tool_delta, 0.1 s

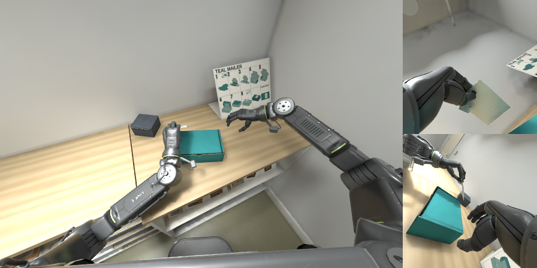R 150 431 429, -36 93 11, -89 -37 27, 48, tips 13 9 104, 17 69 105, 4 70 105, -11 70 102, -23 72 92. L -97 401 395, -3 38 93, 1 93 -38, 0, tips 12 -37 103, 17 -44 106, 2 -44 104, -10 -39 100, -23 -40 91. Base. Head -3 48. Camera 1445, 0 74 67, 100 0 0

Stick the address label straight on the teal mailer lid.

R500500500500500500500t499500500i500500500m500500500r500500500l500500500 L538502500500497499500t501478488i499520490m502510494r500500500l500499500 B500500500 E499500
